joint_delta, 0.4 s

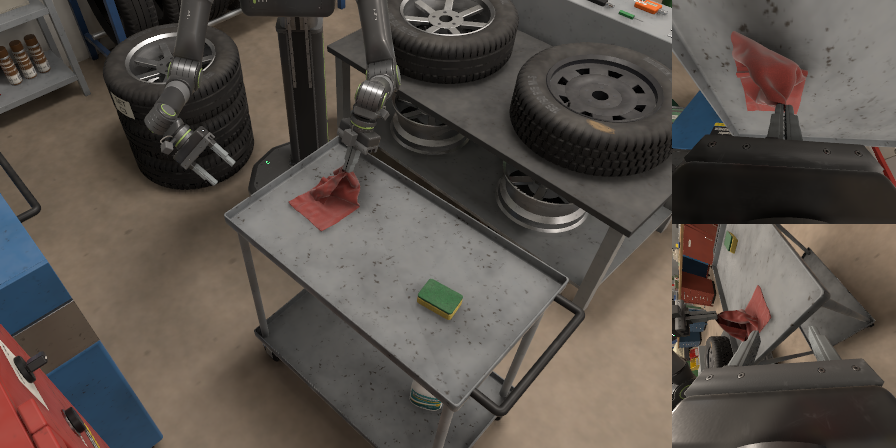R joints 32 14 74 61 -80 -2, 642 -138 901, 29 73 -62, 26 -68 -68, 70. L joints 35 14 86 29 -102 148, 623 211 911, 25 -26 -93, 71 71 -1, 2. Torso joints 747. Camera 1772 280 2001, -65 -6 -76, -6 100 -3

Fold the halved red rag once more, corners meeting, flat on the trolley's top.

R499500502500499501500 L533505457505518493499
